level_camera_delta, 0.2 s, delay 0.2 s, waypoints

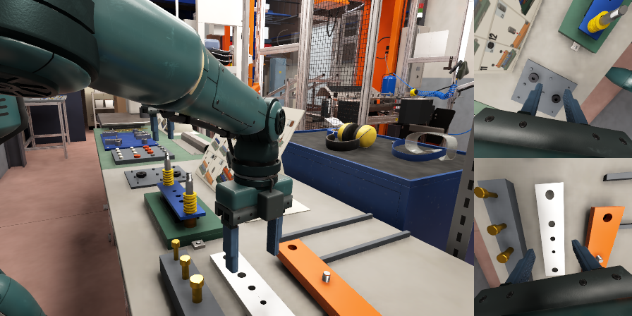R 29 264 418, 0 100 0, 81 0 58, 70. L -225 176 924, 0 100 0, -75 0 -66, 40. Base. Camera 337, 0 25 97, 100 -1 0

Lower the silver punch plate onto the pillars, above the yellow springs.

R502511499500518500500 L500503499 B501500500
